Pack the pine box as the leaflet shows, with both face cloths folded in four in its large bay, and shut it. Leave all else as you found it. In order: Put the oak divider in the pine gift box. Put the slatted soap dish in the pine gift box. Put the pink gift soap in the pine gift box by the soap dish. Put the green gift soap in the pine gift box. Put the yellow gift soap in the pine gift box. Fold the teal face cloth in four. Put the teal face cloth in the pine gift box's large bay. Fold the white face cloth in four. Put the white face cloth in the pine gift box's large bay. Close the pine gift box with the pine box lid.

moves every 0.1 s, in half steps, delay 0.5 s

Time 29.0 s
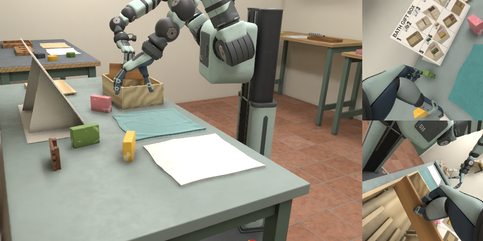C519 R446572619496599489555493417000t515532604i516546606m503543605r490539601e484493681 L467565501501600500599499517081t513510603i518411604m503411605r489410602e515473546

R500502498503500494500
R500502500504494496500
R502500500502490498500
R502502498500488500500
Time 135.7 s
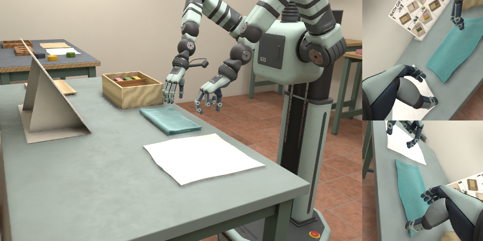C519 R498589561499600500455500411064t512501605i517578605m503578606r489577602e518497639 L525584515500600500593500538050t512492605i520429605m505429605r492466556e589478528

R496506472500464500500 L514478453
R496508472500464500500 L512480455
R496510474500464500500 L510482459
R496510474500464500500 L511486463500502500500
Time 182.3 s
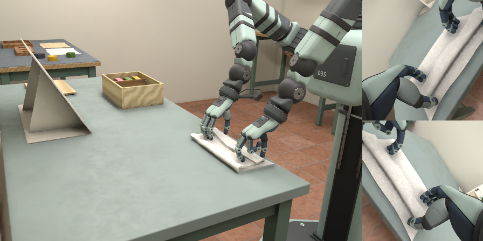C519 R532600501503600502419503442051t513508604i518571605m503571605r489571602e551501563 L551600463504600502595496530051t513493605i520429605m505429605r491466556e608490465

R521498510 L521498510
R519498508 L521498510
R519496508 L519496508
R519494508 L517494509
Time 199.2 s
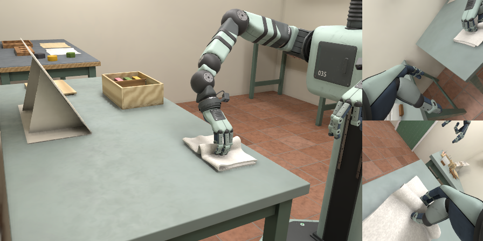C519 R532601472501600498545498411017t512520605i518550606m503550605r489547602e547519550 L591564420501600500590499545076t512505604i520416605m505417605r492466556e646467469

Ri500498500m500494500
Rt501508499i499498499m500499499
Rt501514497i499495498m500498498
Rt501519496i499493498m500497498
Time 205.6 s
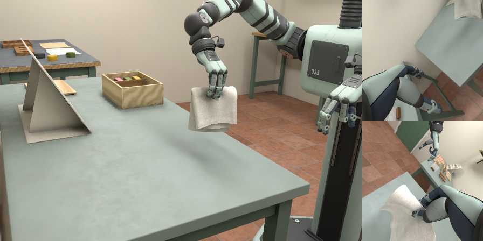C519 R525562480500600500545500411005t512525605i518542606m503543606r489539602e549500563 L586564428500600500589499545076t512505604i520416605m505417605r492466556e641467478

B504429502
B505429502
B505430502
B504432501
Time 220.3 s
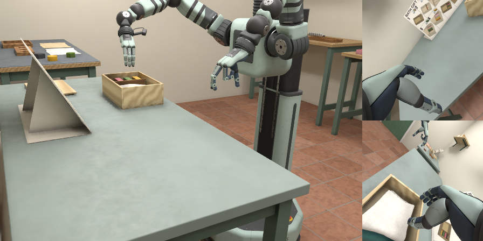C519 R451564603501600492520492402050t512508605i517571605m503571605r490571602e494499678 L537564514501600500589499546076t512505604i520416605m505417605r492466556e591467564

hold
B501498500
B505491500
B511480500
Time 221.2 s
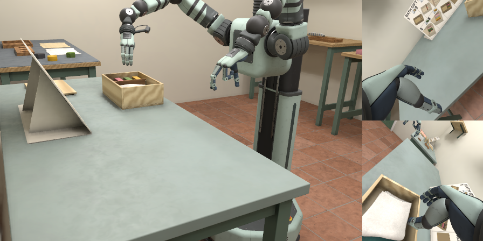C519 R451563601500600496507496400050t512508605i517571605m503571605r490571602e495496678 L537564514500600500589499546076t512505604i520416605m505417605r492466556e590467565

B532441501
B532441500
B531443500
B528448500
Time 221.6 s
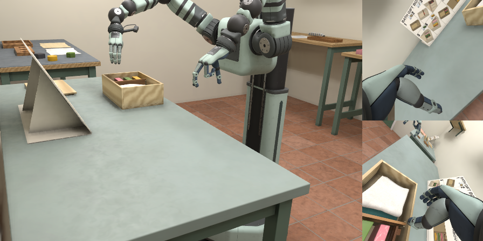C519 R437563609500600496507496400050t512508605i517571605m503571605r490571602e480497687 L523564523501600500589499546076t512505604i520416605m505417605r492466556e574467575

B524455500
B519464500
B514473500
B509484500
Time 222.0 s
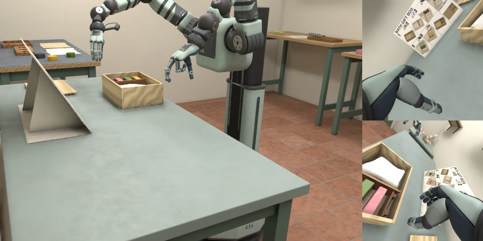C519 R411563626499600496507496400050t512508605i517571605m503571605r490571602e457496703 L498564540501600500589499546076t512505604i520416605m505417605r492466556e552467590

hold
hold
hold
hold
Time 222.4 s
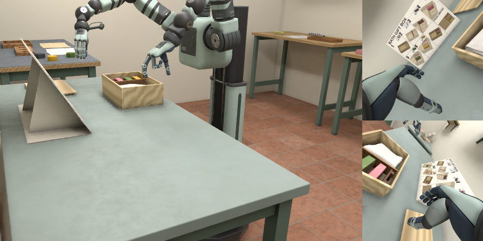C519 R393564639500600496507496400050t512508605i517571605m503571605r490571602e439496715 L479564553501600500589499546076t512505604i520416605m505417605r492466556e534467602

hold
hold
hold
hold
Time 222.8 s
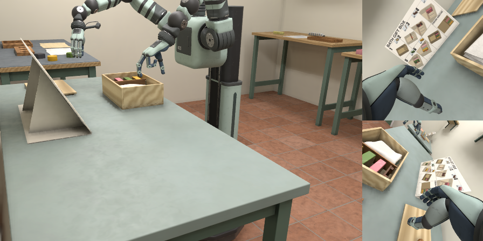C519 R389563641500600496507496400050t512508605i517571605m503571605r490571602e435496718 L476564555501600500589499546076t512505604i520416605m505417605r492466556e530467605

hold
hold
hold
hold
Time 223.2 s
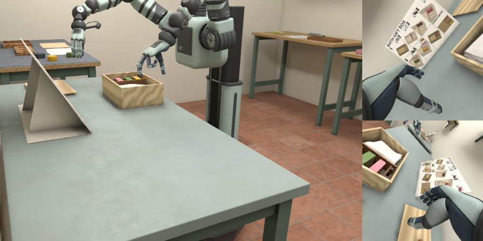C519 R389563641500600496507496400050t512508605i517571605m503571605r490571602e435496717 L476564555501600500589499546076t512505604i520416605m505417605r492466556e530467605

hold
hold
Rt500499500i500501500
Rt500495501i501506501m500503501r500493499
Rt500488500i502509501m501509501r500474488
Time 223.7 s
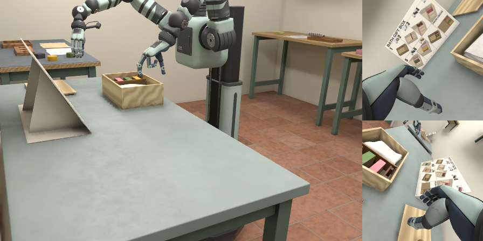C519 R389563641500600496507496400050t512508605i517571605m503571605r490571602e435496718 L476564555501600500589499546076t512505604i520416605m505417605r492466556e530467605

Rt500485499i502514499m501515501r501466471
Rt500487498m502515500r502472462
Ri501508498m501510499r502488467
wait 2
Ri500499501r500500497
R498500500500504500500t500503501i500494501m500496500
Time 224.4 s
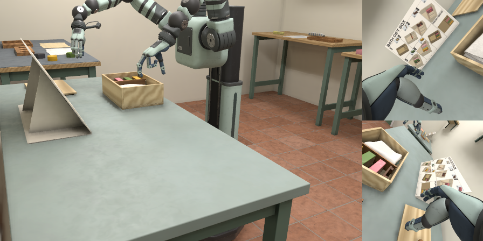C519 R389563641500600496507496400071t512497605i519581606m504580606r490546589e435496718 L476564555501600500589499546076t512505604i520416605m505417605r492466556e530467605

R492500501500506500500t500506501i500490501m500492500
R484498499500512500500t500510501i500490500m500490500
R478498500500518500500t500511500i500493499m500489500
R470500501500526500500t500502500i500504499m500499500
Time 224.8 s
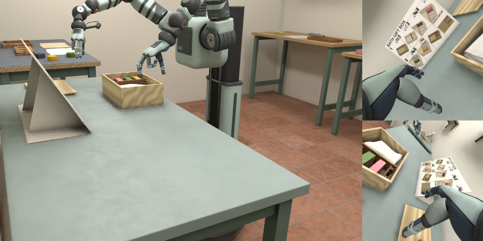C519 R389563641500600496507496400081t512490603i520589604m505590605r492534557e435496718 L476564555501600500589499546076t512505604i520416605m505417605r492466556e530467605

R462504499502530500500t500509501i500499500m500495500r500500499
R456508500502534500500t500502500i500497500m500498500r500500501
R454512498500536500500t500503500i500496500m500495500r500500501
R454514500500538502500t500498500i500501500m500499500
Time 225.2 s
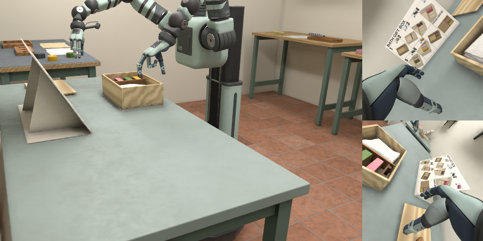C519 R387563641500600496503496400072t512496605i520578606m505582605r492534555e434497717 L476564555501600500589499546076t512505604i520416605m505417605r492466556e530467605

R456516498502538502500t501508500i500497500m500495499r500500498
R458518498502536500500t500499500i500499500m500499500r500500499
R456520498500538500500t500500499m500498500
R456522498500538500500m500501500r500500501
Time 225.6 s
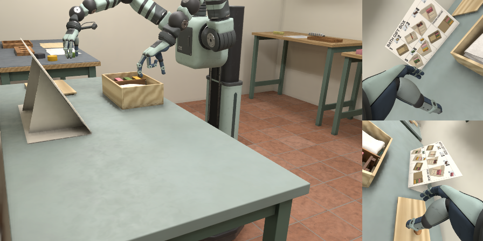C519 R379564641499600497482497402059t512505605i520576606m505576605r492534555e433498715 L476564555501600500589499546076t512505604i520416605m505417605r492466556e530467605

R456526498502538500500
R459532495502536500500
R459538495502536500500
R463542495500536500500
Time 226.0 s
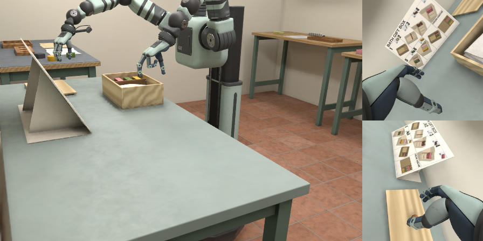C519 R369568641499600498456498410053t513507605i520574606m505572605r492534555e432501710 L476564555501600500589499546076t512505604i520416605m505417605r492466556e530467605

R466544497500532500500
R472540498500528502500
R476532500502522502500
R484522499502516500500
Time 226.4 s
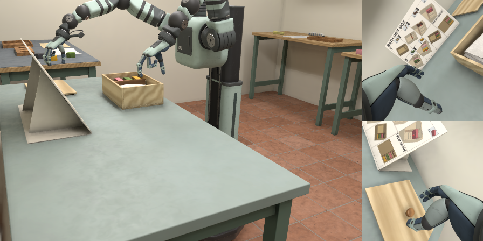C519 R360574640499600499434499425056t513505604i520574606m505573605r492534556e430505703 L476564555501600500589499546076t512505604i520416605m505417605r492466556e530467605

R492514499500510500500
R498506500
hold
hold
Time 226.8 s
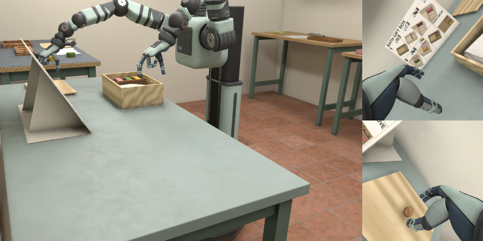C519 R352583640500600500418500442056t513505604i520574606m505573605r492534556e428513695 L476564555501600500589499546076t512505604i520416605m505417605r492466556e530467605

hold
hold
R504500502
R504502504
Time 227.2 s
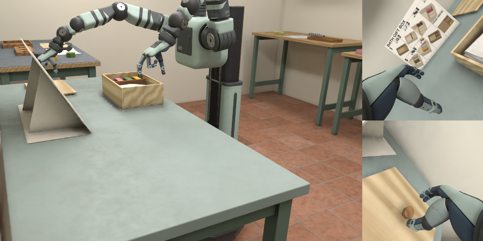C519 R350587639500600500414500449056t513505604i520574606m505573605r492534556e427518692 L476564555501600500589499546076t512505604i520416605m505417605r492466556e530467605

R505508506
R505512506
R505518506
R505522506
R504526504
R502524502
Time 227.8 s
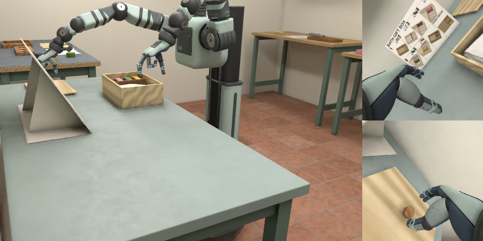C519 R350587639499600500414500449056t513505604i520574606m505573605r492534556e427517692 L476564555501600500589499546076t512505604i520416605m505417605r492466556e530467605

R502520502
R502516502
R502510502
R502506502
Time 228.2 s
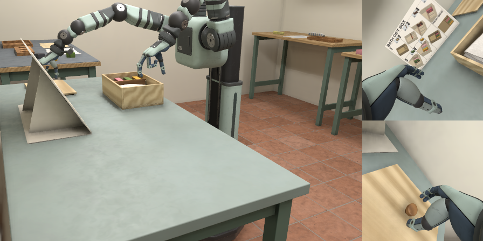C519 R350591640499600500414500449056t513505604i520574606m505573605r492534556e427519693 L476564555501600500589499546076t512505604i520416605m505417605r492466556e530467605

hold
hold
hold
Rt500505500i500498499m500497500
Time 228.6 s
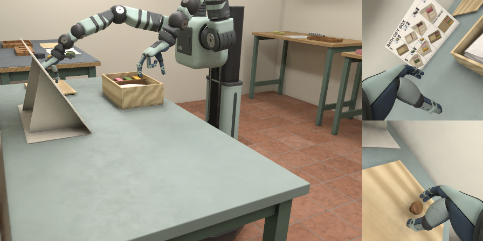C519 R350596640499600500414500449056t513505604i520574606m505573605r492534556e426521693 L476564555501600500589499546076t512505604i520416605m505417605r492466556e530467605

Rt500506500i500496499m500495500
Rt500506500i500495500
Rt500505500i500494500m500495500
Rt500504500i500494500m500495500
Rt500504500i500495500m500495500
Rt500504500i500495500m500495500
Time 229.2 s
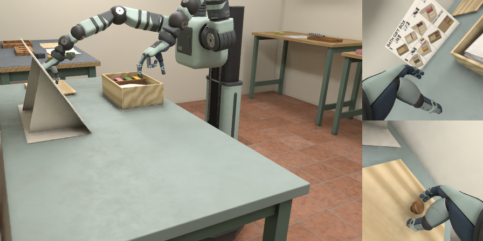C519 R350597640499600500414500449056t513505604i520574606m505573605r492534556e426522692 L476564555501600500589499546076t512505604i520416605m505417605r492466556e530467605

Rt500504500i500496500m500496500
Ri500496500m500496500
Rt500504500i500496500m500496500
Ri500496500m500496500
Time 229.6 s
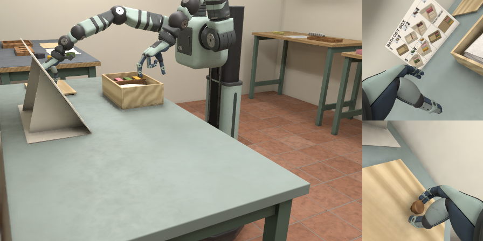C519 R350597640499600500414500449041t513512604i520566605m505566605r492534556e426522692 L476564555501600500589499546076t512505604i520416605m505417605r492466556e530467605

Rt500504500i500496500m500496500
Rt500504500i500501500m500496500
Rt500499500m500496500
Rt500504499i500497499m500498499
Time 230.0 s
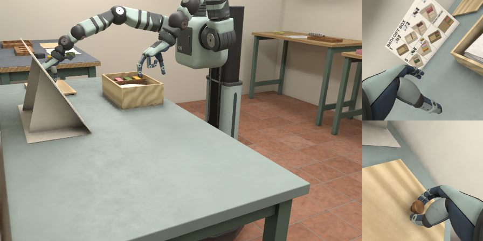C519 R350597640499600500414500449032t513517604i520561605m505561605r492534556e426522692 L476564555501600500589499546076t512505604i520416605m505417605r492466556e530467605

Rt501515496i499492498m500494497r500500498
Rt501516496i499492498
Rt502518495i499492498m500492497r500500497
Rt502518495i499491498
Rt502519494i499490498m500491497r500500498
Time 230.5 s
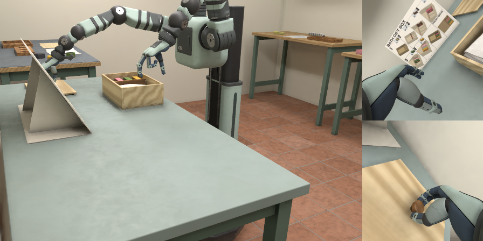C519 R350597640499600500414500449024t513521604i520558605m505556605r492534555e426522692 L476564555501600500589499546076t512505604i520416605m505417605r492466556e530467605

R502494500t502520494i499489498m500490497r500500498
R504490502r500500498
R504484502t502521493i499489497m500490496r500500498
R504478502t503524491i498488496m499489495r500500498
R504470502t503527490i498486495m499488494r500500498
R506464503r500501498
R506460503t503526490
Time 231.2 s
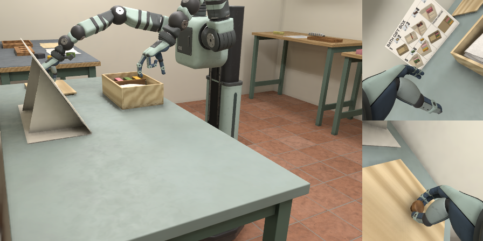C519 R350596641500600500414500449022t513522604i520557605m505555605r492534552e426522692 L476564555501600500589499546076t512505604i520416605m505417605r492466556e530467605

R510458503m500489495r500501499
R517456507
R523458508
R527462508r500501499
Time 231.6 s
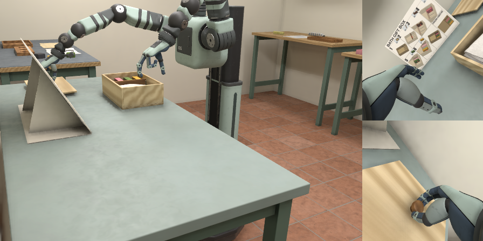C519 R350594640500600500414500449021t513522604i520557605m505555605r492534549e426519693 L476564555501600500589499546076t512505604i520416605m505417605r492466556e530467605

R527470508e506480518
R525476508e504484518
R521480508
R519484506
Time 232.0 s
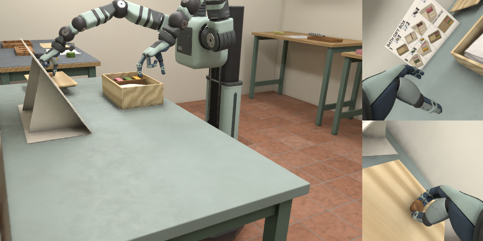C519 R352586641499600500414500449021t513522604i520557605m505554604r492535548e428513695 L476564555501600500589499546076t512505604i520416605m505417605r492466556e530467605

R514486505500502500500
R510490503
R506492501
R504496502
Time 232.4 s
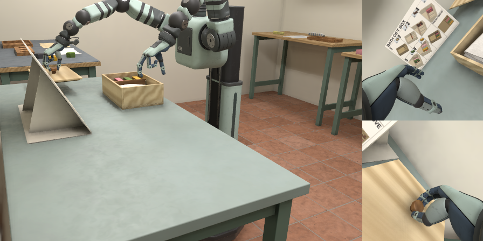C519 R357579643499600500414500449021t513522604i520557605m505554604r492536547e429507700 L476564555501600500589499546076t512505604i520416605m505417605r492466556e530468605

hold
hold
R506496501
R510494503
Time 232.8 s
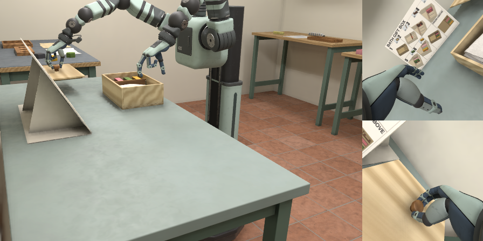C519 R360577643499600500413500450021t513522604i520557605m505554604r492536547e430504702 L476564555501600500589499546076t512505604i520416605m505417605r492466556e530467605

R514492505
R519490506
R525488508i497485495m500490496
R531484507
R537484509
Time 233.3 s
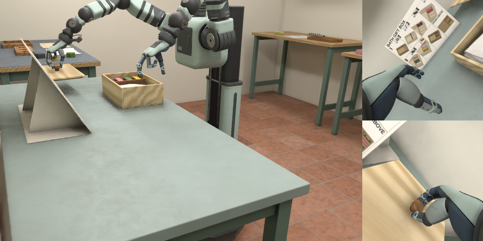C519 R360577643499600500413500450021t513522604i520557605m505554604r492536547e431504702 L476564555501600500589499546076t512505604i520416605m505417605r492466556e530467605

R543482508
R551482508
R555480507498502500500
R559480507
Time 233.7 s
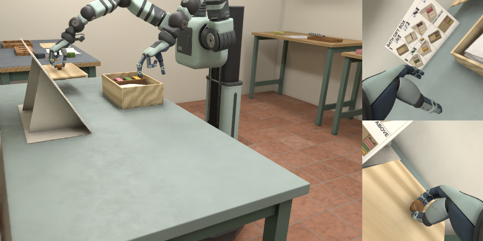C519 R363576644499600500413500450021t513522604i520557605m505554604r492536547e432502704 L476564555501600500589499546076t512505604i520416605m505417605r492466556e530467605

R561480505
R565484504
R566486500500502498500
R566488496
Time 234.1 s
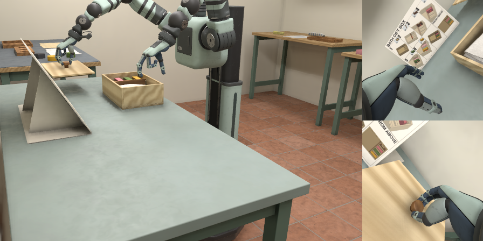C519 R372573646499600500413499450021t513522604i519557605m505554604r492536547e435496709 L476564555501600500589499546076t512505604i520416605m505417605r492466556e530467605

R564490492
R563492488500502500500e512486495
R563494482
R562494479498502500500
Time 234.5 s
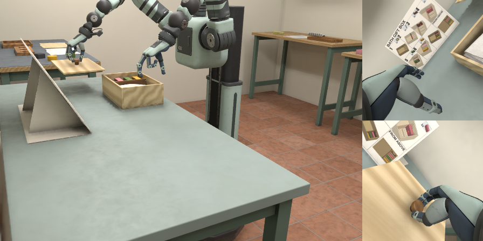C519 R384570647499600499413499451021t513522604i519557605m505554604r492536547e439491714 L476564555501600500589499546076t512505604i520416605m505417605r492466556e530467605

R562494475
R560494473500502500500
R558494471500502500500
R558494469
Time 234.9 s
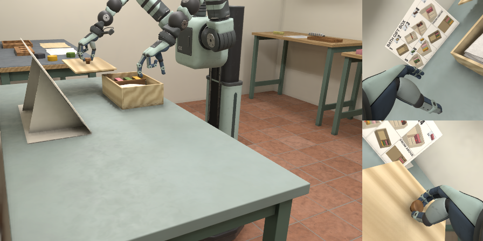C519 R397568645500600499412499452021t513522604i519557605m505554604r492536547e443487714 L476564555501600500589499546076t512505604i520416605m505417605r492466556e530467605

R556496469500502500500
R556496469
R557496467500502500500
R557496467t502525490m500491497
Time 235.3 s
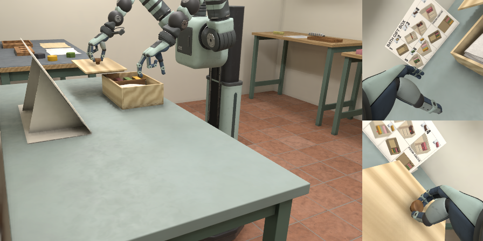C519 R409568640499600499412499453021t513522604i519557605m505554604r492536547e446483709 L476564555501600500589499546076t512505604i520416605m505417605r492466556e530467605

R555496467
R556498469
R556498469
R552500469498500500500
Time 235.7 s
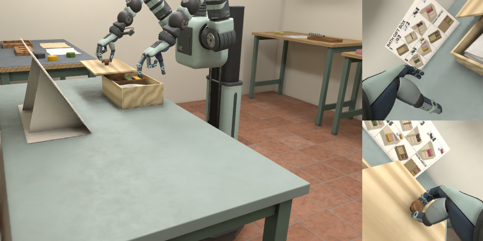C519 R421567633499600498411499454021t513522604i519557605m505554604r492536547e451480701 L476564555501600500589499546076t512505604i520416605m505417605r492466556e530467605

R548502470
R544504474
R540502476
R532502479
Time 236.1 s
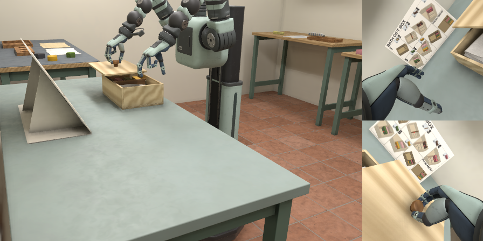C519 R432567625499600499411499455020t513523604i519557605m505554605r492536547e457478692 L476564555501600500589499546076t512505604i520416605m505417605r492466556e530467605

R527504484
R521506488e502510480
R515506491
R510508495
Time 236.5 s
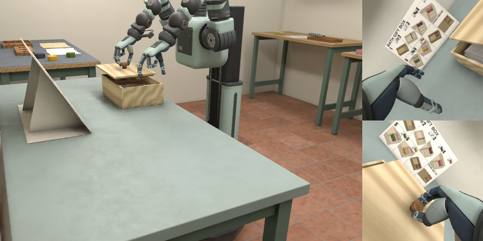C519 R442568619499600498411498455020t513523604i519557605m505554605r492536547e463478684 L476564555501600500589499546076t512505604i520416605m505417605r492466556e530467605

R506504499
R504500502
hold
hold
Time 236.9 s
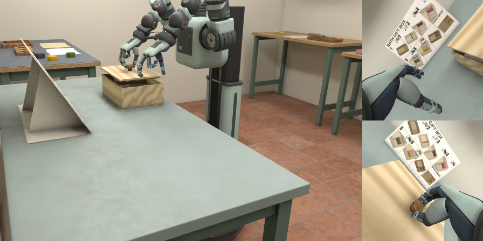C519 R448569614499600498411498455020t513523604i519557605m505554605r492536547e466479679 L476564555501600500589499546076t512505604i520416605m505417605r492466556e530467605

hold
hold
hold
R499498506
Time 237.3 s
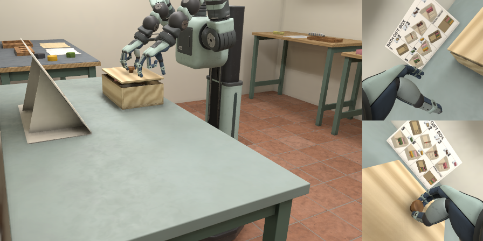C519 R449571613499600498411498455020t513523604i519557605m505554605r492536547e466480677 L476564555501600500589499546076t512505604i520416605m505417605r492466556e530467605

hold
hold
hold
hold
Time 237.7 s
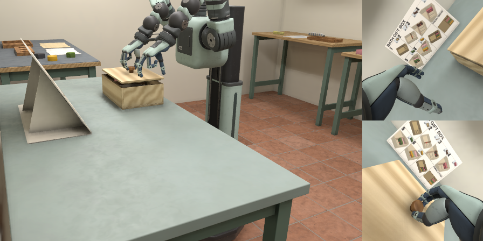C519 R450571613499600498411498455020t513523604i519557605m505554605r492536547e466480677 L476564555501600500589499546076t512505604i520416605m505417605r492466556e530467605

R502498502
R502500504
R500502504
R500504504
